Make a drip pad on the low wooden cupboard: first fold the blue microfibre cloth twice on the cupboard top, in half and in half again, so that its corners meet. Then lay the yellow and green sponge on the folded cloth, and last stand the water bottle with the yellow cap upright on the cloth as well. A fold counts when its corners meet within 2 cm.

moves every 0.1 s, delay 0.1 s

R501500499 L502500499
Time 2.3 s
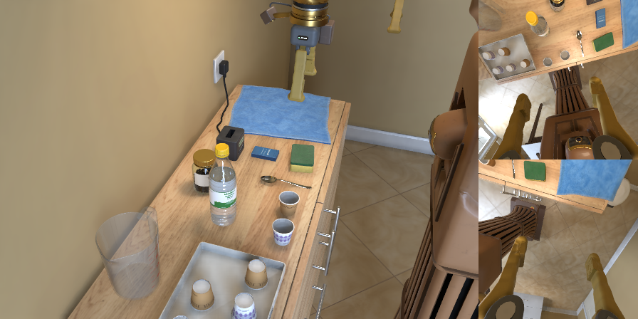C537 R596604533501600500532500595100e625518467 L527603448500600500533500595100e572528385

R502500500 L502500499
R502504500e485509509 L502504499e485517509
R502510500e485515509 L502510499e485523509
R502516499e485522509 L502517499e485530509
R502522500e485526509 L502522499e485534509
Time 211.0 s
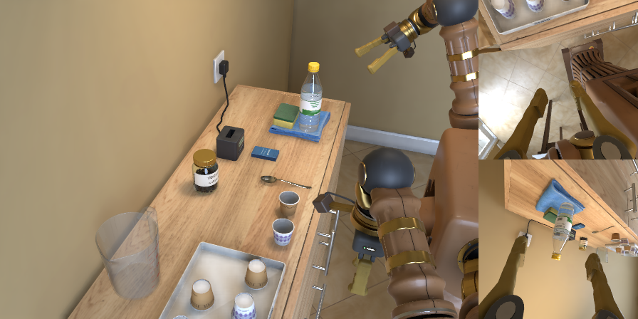C537 R587642559422562491511500401100e618578495 L546651371500600500533500594040e558622300

hold
hold
hold
hold
hold
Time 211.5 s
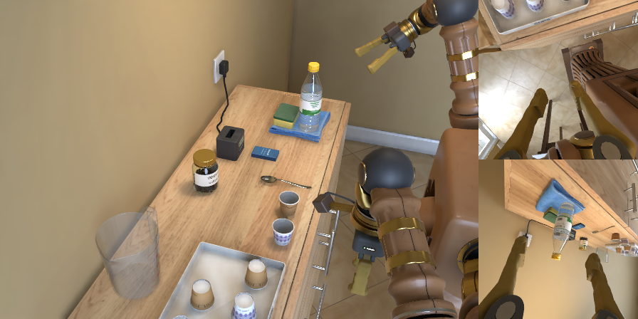C537 R587642559422562491511500401100e618578495 L546651371500600500533500594040e558622300

done
